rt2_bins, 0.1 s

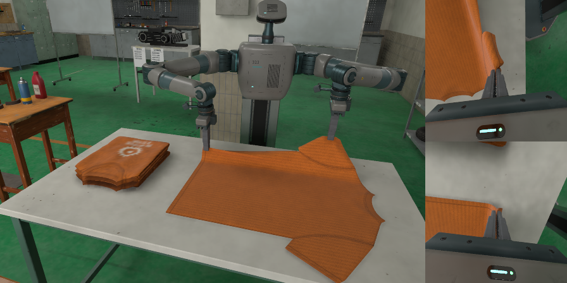R 560 -264 63, -9 2 -100, -98 17 9, 4. L 587 252 158, -9 2 -100, -98 17 9, 3. Base. Camera 1740 -118 627, -91 -9 -41, -11 99 1

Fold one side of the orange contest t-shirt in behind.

0 131 128 129 128 128 128 255 138 126 132 128 128 128 253 128 128 128
